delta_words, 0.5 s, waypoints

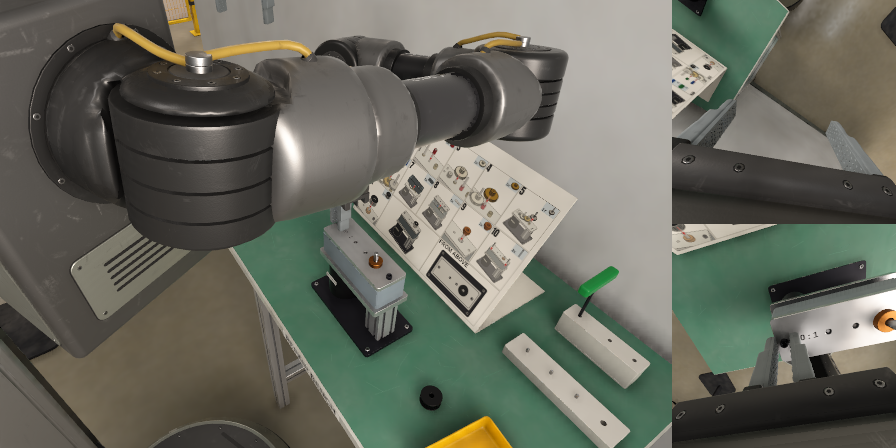R 5 559 614, 0 100 1, 52 1 -86, 16. L -178 298 928, 0 100 0, -83 0 55, 110. Base. Camera 1554, 0 68 73, 100 0 0

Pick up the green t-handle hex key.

R up 16 near 1 ccw 1 open 24 L right 0 B500500500
